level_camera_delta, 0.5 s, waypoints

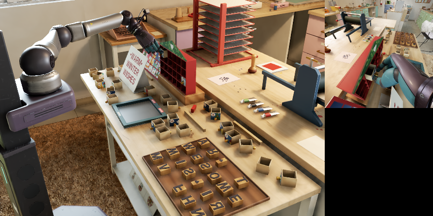R -34 572 1635, 51 83 23, 42 -1 -91, 6, tips 15 31 124, 15 61 126, 6 44 75, -10 41 66, -21 40 59. Base. Camera 788, -1 49 87, 100 3 0

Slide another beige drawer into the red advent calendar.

R502501500500500500494t500506499i501494498m500500499r500500498l499500500 B500500500
